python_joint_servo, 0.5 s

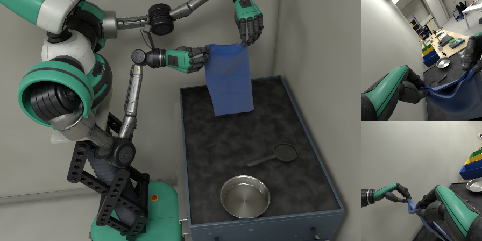R joints 16 -2 -52 126 -58 -81 120, 449 31 316, 87 46 -17, 48 -87 11, 0, tips 14 40 125, 23 52 126, 4 52 127, -13 47 122, -28 49 109. L joints 77 11 -30 53 84 -92 -50, 583 30 329, 3 -26 -96, -11 96 -26, 0, tips 14 -35 125, 20 -52 126, 3 -49 126, -12 -47 122, -27 -49 109. Torso joints 413. Camera 398 -898 889, -6 72 -69, 99 -4 -13
right.servo_j([0.283, -0.041, -0.904, 2.204, -1.009, -1.407, 2.102])
right.gripper.move(0.000)
right.move_thumb(0.014, 0.040, 0.125)
right.move_index(0.023, 0.052, 0.126)
right.move_middle(0.004, 0.052, 0.127)
right.move_ring(-0.013, 0.047, 0.122)
right.move_little(-0.028, 0.049, 0.109)
left.servo_j([1.350, 0.192, -0.529, 0.931, 1.461, -1.598, -0.867])
left.gripper.move(0.000)
left.move_thumb(0.014, -0.035, 0.125)
left.move_index(0.020, -0.052, 0.126)
left.move_middle(0.003, -0.049, 0.126)
left.move_ring(-0.012, -0.047, 0.122)
left.move_little(-0.027, -0.049, 0.109)
torso.move(0.413)

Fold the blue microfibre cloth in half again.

right.servo_j([0.339, 0.161, -0.938, 2.264, -0.939, -1.500, 2.235])
right.move_thumb(0.017, 0.058, 0.119)
right.move_index(0.020, 0.040, 0.121)
right.move_middle(0.004, 0.046, 0.124)
left.servo_j([1.319, 0.138, -0.560, 0.926, 1.423, -1.517, -0.844])
left.move_thumb(0.016, -0.054, 0.119)
left.move_index(0.020, -0.041, 0.122)
left.move_middle(0.005, -0.044, 0.124)
